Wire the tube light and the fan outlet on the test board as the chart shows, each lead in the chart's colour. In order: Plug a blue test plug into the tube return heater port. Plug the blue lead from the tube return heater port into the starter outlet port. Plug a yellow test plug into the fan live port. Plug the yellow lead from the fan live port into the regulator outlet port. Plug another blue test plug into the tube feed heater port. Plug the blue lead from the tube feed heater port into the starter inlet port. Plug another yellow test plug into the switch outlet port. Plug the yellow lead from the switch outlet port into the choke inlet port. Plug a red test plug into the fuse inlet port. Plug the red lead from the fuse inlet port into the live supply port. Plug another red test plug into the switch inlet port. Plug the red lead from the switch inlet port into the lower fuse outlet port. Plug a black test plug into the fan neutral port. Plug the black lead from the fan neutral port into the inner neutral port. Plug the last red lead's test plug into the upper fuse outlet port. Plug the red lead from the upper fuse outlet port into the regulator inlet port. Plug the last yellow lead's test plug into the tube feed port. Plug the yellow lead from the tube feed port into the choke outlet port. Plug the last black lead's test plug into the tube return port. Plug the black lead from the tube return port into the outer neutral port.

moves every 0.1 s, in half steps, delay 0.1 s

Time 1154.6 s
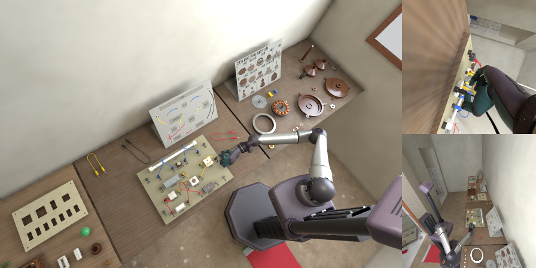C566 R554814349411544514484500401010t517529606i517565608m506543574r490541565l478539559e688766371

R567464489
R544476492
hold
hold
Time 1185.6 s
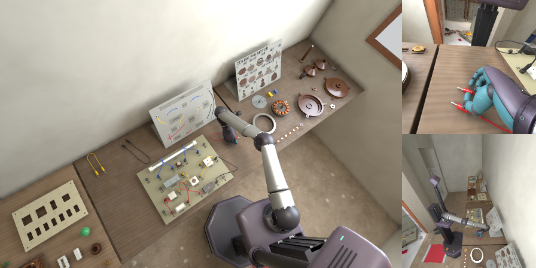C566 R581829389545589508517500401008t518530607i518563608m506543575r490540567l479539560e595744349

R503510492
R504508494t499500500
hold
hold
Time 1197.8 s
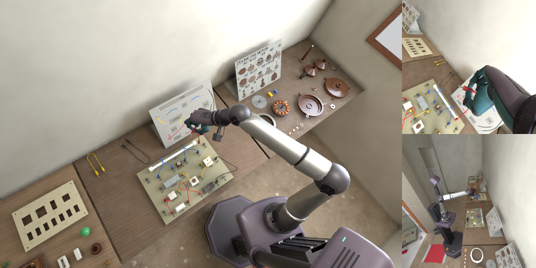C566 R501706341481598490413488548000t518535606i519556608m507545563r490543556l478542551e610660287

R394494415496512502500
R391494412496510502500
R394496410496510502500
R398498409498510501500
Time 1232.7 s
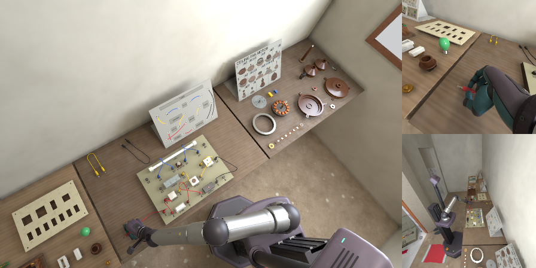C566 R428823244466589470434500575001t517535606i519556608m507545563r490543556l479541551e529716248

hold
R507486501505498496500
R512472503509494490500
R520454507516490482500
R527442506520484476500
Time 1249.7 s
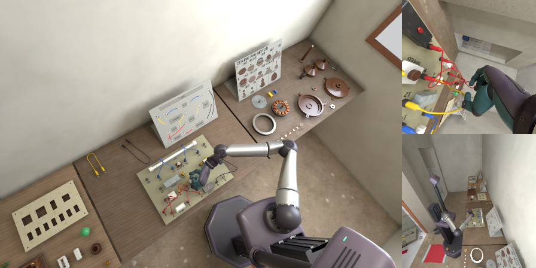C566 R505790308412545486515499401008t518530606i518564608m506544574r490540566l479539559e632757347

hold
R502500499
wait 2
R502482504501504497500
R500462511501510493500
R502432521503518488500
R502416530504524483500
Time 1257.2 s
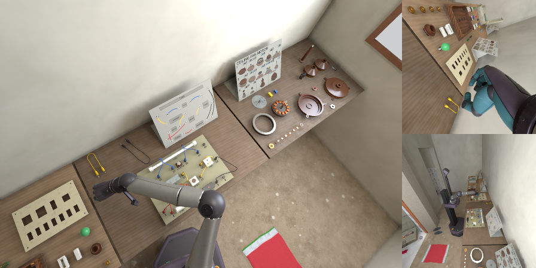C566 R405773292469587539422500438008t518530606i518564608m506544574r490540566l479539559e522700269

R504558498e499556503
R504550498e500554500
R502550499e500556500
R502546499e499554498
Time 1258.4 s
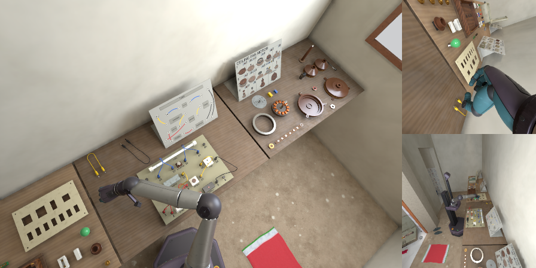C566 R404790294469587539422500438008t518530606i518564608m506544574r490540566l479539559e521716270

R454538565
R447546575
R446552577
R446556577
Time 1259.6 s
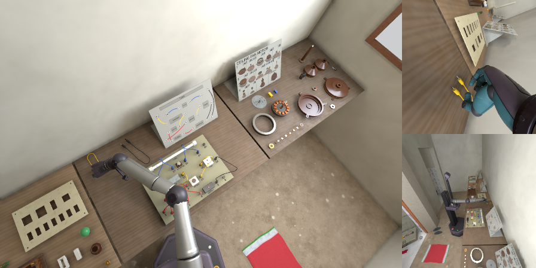C566 R379817329469587538422500437008t518530606i518564608m506544574r490540566l479539559e488753282

R481528528
R489514515
hold
hold
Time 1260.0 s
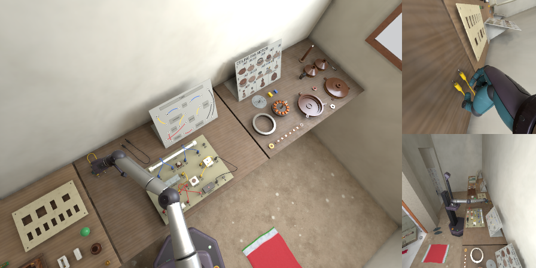C566 R377821333469587539422500438008t518530606i518564608m506544574r490540566l479539559e482758281

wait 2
R504502498
R505506496
R507512495
R506516493
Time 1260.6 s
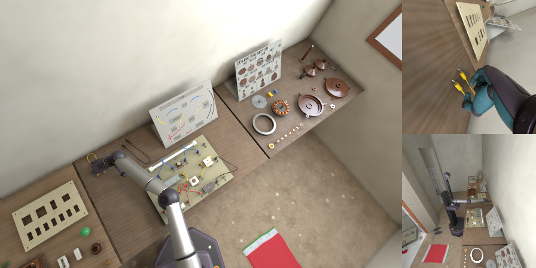C566 R377822333469587539422500438008t518530606i518564608m506544574r490540566l479539559e482759281

R506518493
R505520496
R504522498
R504522500
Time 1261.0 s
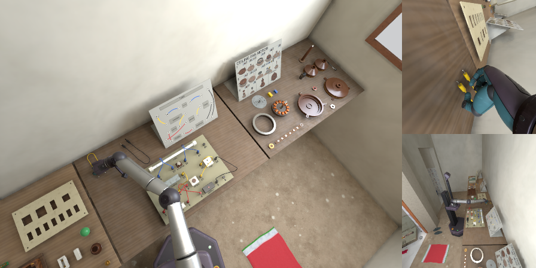C566 R377825332469587539422500438008t518530606i518564608m506544574r490540566l479539559e483760281

R504518500
R507514501
R507508501
R507506501
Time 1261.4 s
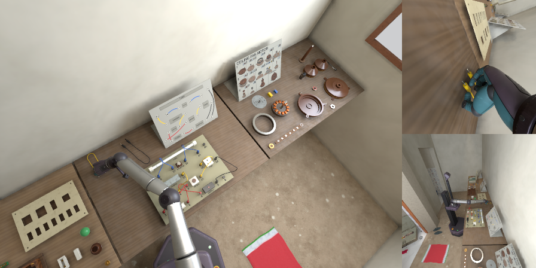C566 R378829333469587539422500438008t518530606i518564608m506544574r490540566l479539559e483762281

hold
hold
hold
hold
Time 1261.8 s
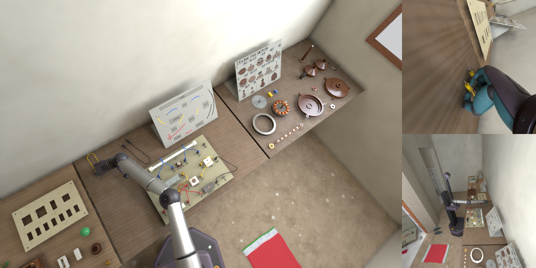C566 R378830333469587539422500438008t518530606i518564608m506544574r490540566l479539559e483762281

hold
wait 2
R502500499
hold
R502502499
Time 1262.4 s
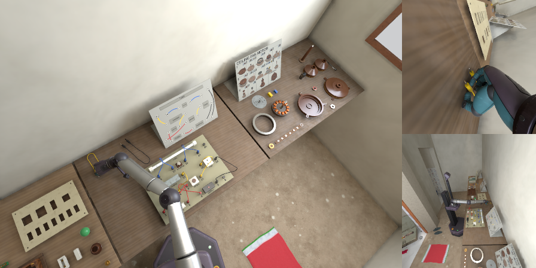C566 R378830333469587539422500438008t518530606i518564608m506544574r490540566l479539559e483763281

R503502497
hold
Ri500499500
hold
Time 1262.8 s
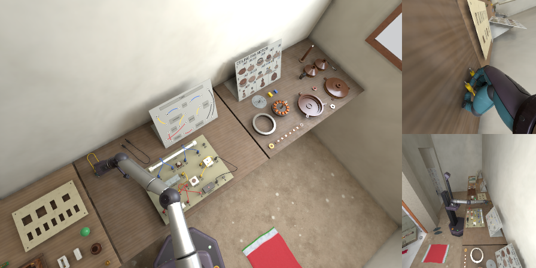C566 R378830333469587539422500438008t518530606i518564607m506544574r490540566l479539559e483763281

hold
Rt500505500i501495500
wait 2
Ri500496500
Ri500496500
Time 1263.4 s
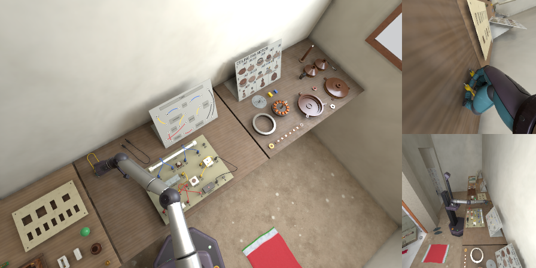C566 R378830333469587539422500438002t518535606i519560607m506544574r490540566l479539559e483763281

Rt500497500i500499500
Rt500500499i500498499m500500498r500500498l500500499
Rm500500497r500500497l500500497
R503500501t500503499i500497499m500500497
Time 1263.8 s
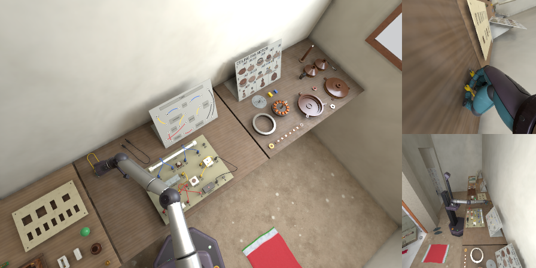C566 R378830333469587539422500438002t517534606i518559607m506544573r490540565l479539559e483763281

Rm500500497r500500497
Ri501497499m500500497r500500497l501501498
Rm500500497l501501498
Rt500503499m500500497r500500497l501501498
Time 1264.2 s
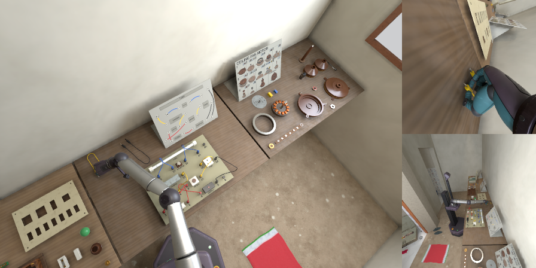C566 R378830333469587539422500438001t517535606i518558607m506544570r490540562l479539556e482763281

Ri500497499m500500497l500500498
Rm500500497r500501498
Rr500501498l500501498
R502498499
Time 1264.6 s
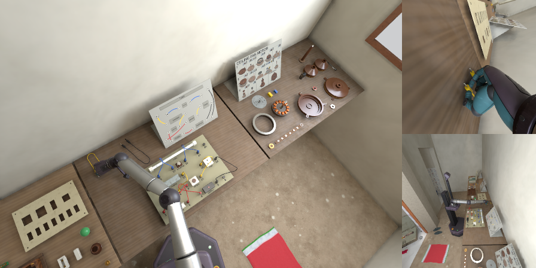C566 R378830333469587539422500438001t517535605i519558607m506544566r490540559l479540553e482763281

R502496499
R502494499
R502488499t501502499m500501500r500501499
R501482497t500501500i500498500m500500501r500501501l500500501
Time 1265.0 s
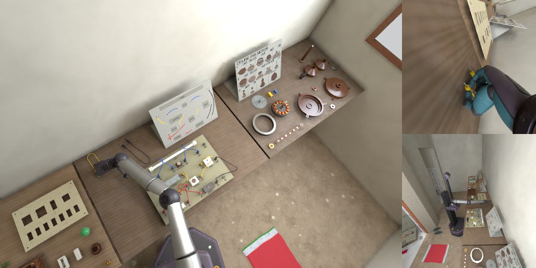C566 R378830333469587539422500438001t517535605i518558607m506544565r490541558l479541552e482763281

R501482497m500500502l500499502
Rt500501500r500500502
R502494499t500502500i500497499m500500502
hold
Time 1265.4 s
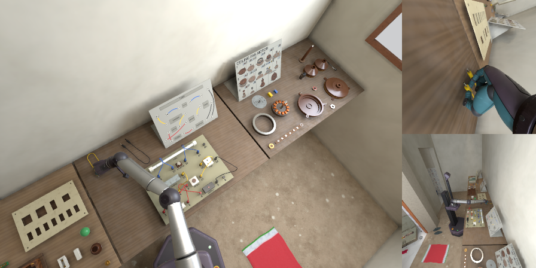C566 R378828333469587539422500438001t517535606i518558608m506544567r490542559l478540554e483761281

hold
hold
R509494490t501503499i501496498
R516490482t501504498m500500499
R526484469i501495497m500501498r500500499l500501499
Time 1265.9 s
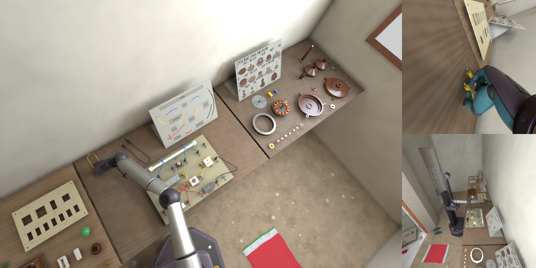C566 R378828332469587539422500438001t518535606i518558608m506544568r490542560l478540554e484760282

R534480457502498499500r500501498l500501498
R539484449t500504498m500501498
R542490445m500500498r500501498
R541496443
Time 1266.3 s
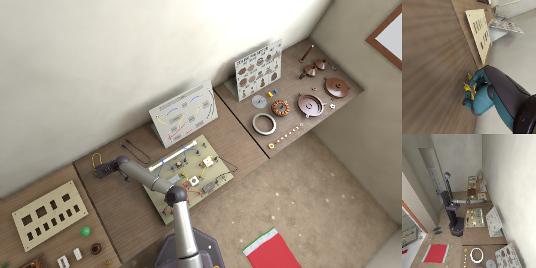C566 R383825326469586540422501437001t518535606i518557608m506545565r490543558l478541552e494752283

R541498443498500501500
R538498442
R540498441
R540498441
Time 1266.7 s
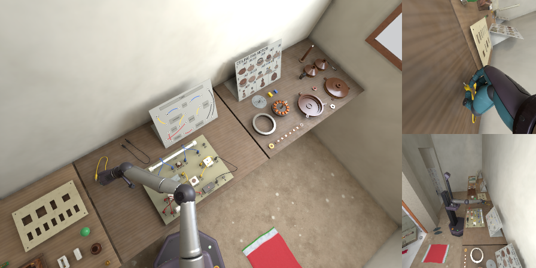C566 R390825317469586539422500437001t518535606i518557608m506545564r490543557l478541552e502746284

R540498441
R540500441
R538498442
R538500440
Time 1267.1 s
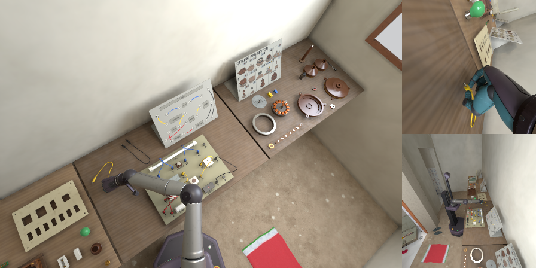C566 R396825307469586539422500437001t518535606i518557608m506545564r490543557l478541552e509740283

R537500443
R539504444
R540506446
R536512452
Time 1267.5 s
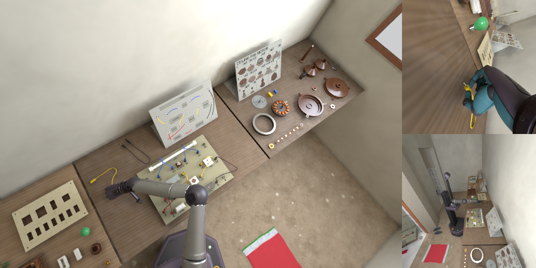C566 R402825298469586539422500437001t518535606i518557608m506545564r490543557l478541552e513735281

R529516461
R518520475
R510520487
hold
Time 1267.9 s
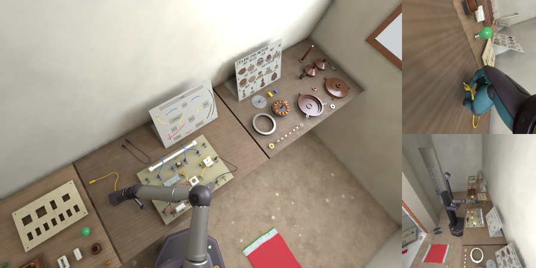C566 R406828292469586539422500437001t518535606i518557608m506545564r490543557l478541552e515734281

hold
hold
hold
Rt500503499i501496498
Rt500501500i500499500
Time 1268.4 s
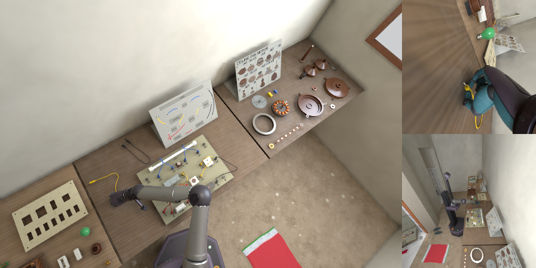C566 R406830291469587539422500437001t518535606i518557608m506545564r490543557l478541552e515735281

Rt500499500i500501500
Rt500496501i499503500
Rt500494501i499505499
Rt500494500i499506500m500499505r500500503l500499503
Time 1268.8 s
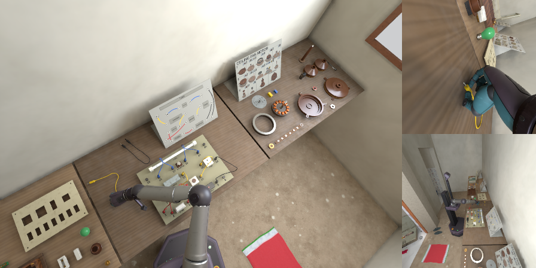C566 R406830292469587539422500437006t518531607i518560608m506545564r490543557l478541552e515735281

Rt500498499m500500506r500498506
Rm500500506r500499504
Rm500500506r500500503l500500502
Rr500500502
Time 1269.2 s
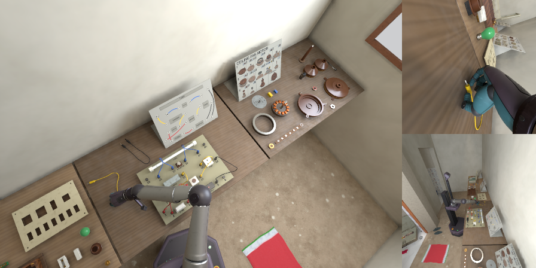C566 R406830292469587539422500437010t518529606i517565608m506544571r490542562l478540555e515735281

Rm500500502l500500502
R502496499496500495500m500500501r500500502
R501494497489500489500m500500501r500500502l500500502
R500488500480500483500
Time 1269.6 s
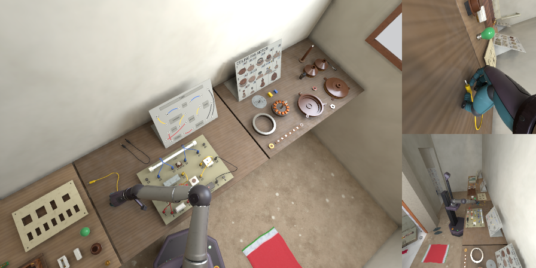C566 R406829291471588537422500437010t518530606i517565608m506544574r490542564l478540557e514734281

R500486500471500478500r500499502l501499502
R500484500467502473500
R501486502464500472500
R500486500464500472500
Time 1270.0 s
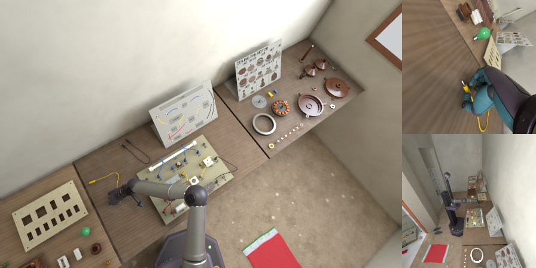C566 R407828291484596521422500437010t518530606i517565608m506543574r490541566l479539559e509734280

R499488503464500472500
R499490503463500470500
R499492503463500470500
R499492503463500470500
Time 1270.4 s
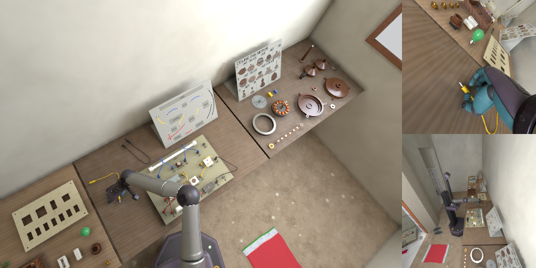C566 R407826291500600500422500437010t518530606i517565608m506543574r490541566l479539559e500738281

R499494503466500471500
R497494503466500471500
R497496503466500471500
R499498503467500473500
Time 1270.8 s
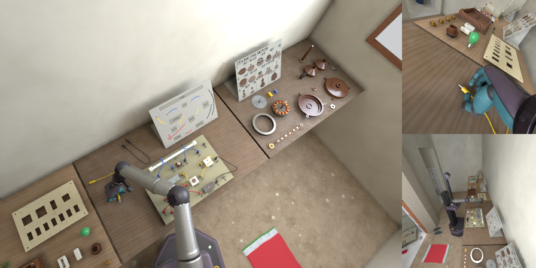C566 R407826291516597480422500437010t518530606i517565608m506543574r490541566l479539559e490745281

R499498503473500477500
R500500500480500483500
R502500499486500487500
hold
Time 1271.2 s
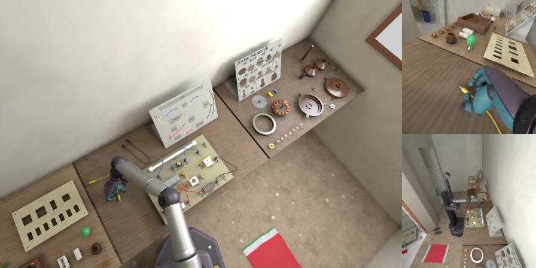C566 R407826291527590467422500437010t518530606i517565608m506543574r490541566l479539559e481753280

R502498499
R502498499497500499500
hold
hold
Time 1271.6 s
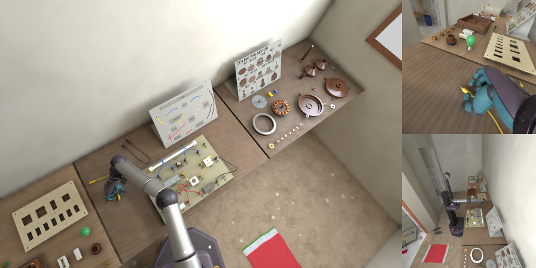C566 R407825291529589465422500437010t518530606i517565608m506543574r490541566l479539559e480754279

hold
R502498499500506500500
R502498499500512500500
R502498499500520500500
R502500499501526502500
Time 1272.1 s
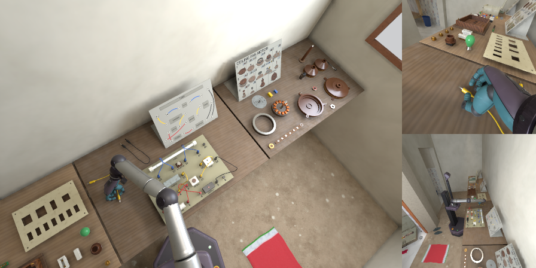C566 R407825291527589463420500440010t518530606i517565608m506543574r490541566l479539559e482753280

R502502499501528502500
R502504499501530502500
R503508501500526500500
R504514500500522500500
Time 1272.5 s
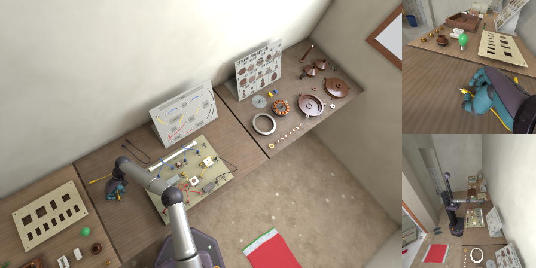C566 R406826291521589460411500454010t518530606i517565608m506543574r490541566l479539559e488750281

R502520499
R502520499
R502516499
R502512499
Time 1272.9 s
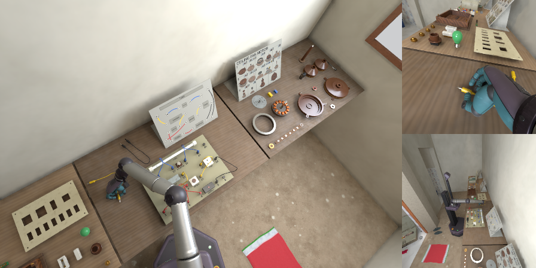C566 R406829291518589458408500461010t518530606i517565608m506543574r490541566l479539559e489751282

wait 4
R502500499i500500499
hold
hold
R504500498
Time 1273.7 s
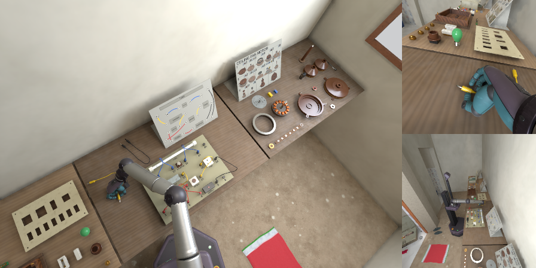C566 R406831291518589458408500461010t518530606i518565608m506544574r490541566l479539559e489751282

hold
Ri500500501
Rt499499501
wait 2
Rt500505500i501495500
hold
Ri500495500
Ri500495500
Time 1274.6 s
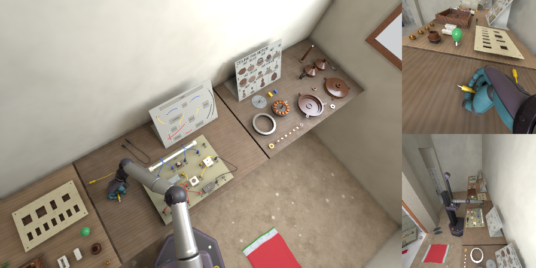C566 R406831291518589458408500461004t518533606i519561608m506544574r490541566l479539559e489751282

R501500497i500495500
Rt500497500i501495500
Rt500499499i500499499r500500499
Rt500502498i500498498m500500497r500500497l500500498
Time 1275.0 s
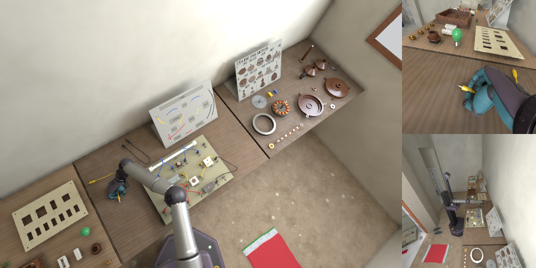C566 R406831291518589458408500461003t518532606i519556608m506544574r490541566l479539559e489751282

Ri500499499
Rt500504499i500498499m500500497r500500497l501500497
Ri500498500m500500497r500500497
Ri500497499m500500497l501501498
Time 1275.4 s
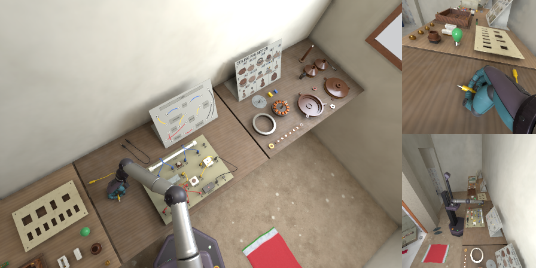C566 R406831291518589458408500461001t518534605i519557607m506544571r490541563l479539556e489751282

Rt500501500i500498500m500500497r500500497l500500498
Rt500502499m500500497l500501498
Ri500497499r500501498
Rt500503499l500501499
R502498499i501496499m500501498r499501498l500501499
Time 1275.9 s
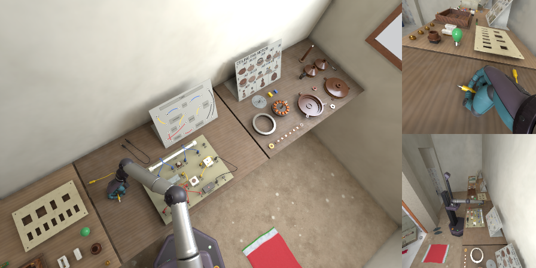C566 R406831291518589458408500461001t518535606i519557608m507544566r490541559l479541554e489751282

R502496499l500501499
R501492497r499501498
R503486497r500501499
R503480497t500502500i500498499m500500501r500500501
R504476498m500499502l500499501
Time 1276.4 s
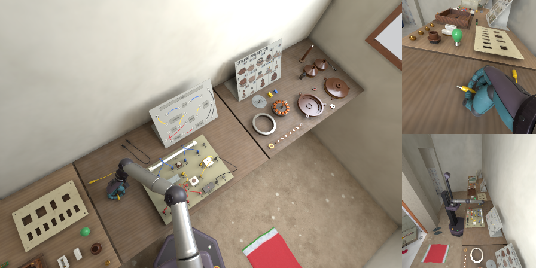C566 R406830291518589458408500461001t518534606i519556608m507545565r490542558l478541553e490750282

R503476497r500499502
Rm500499502l500499502
R502488499
hold
